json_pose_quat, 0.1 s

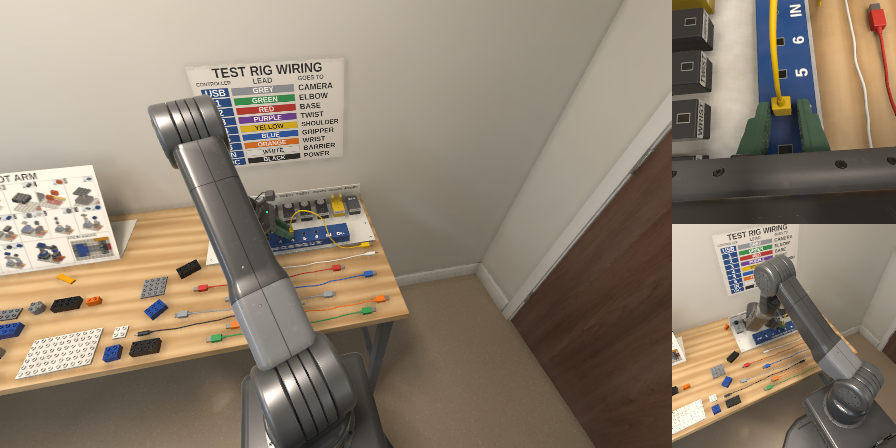R 607 -4 62, -1 -67 -74, -100 1 0, 25. Base. Head -12 44. Camera -87 -16 755, 70 -15 -70, -21 -98 0
{"arm": {"position": [0.607, -0.004, 0.062], "rotation": [0.256, 0.654, -0.664, 0.256], "gripper": 0.025}, "base": [0.000, 0.000, 0.000], "head": [-0.209, 0.769]}

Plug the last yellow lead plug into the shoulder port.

{"arm": {"position": [0.609, -0.004, 0.092], "rotation": [0.257, 0.654, -0.664, 0.256]}, "head": [-0.207, 0.767]}
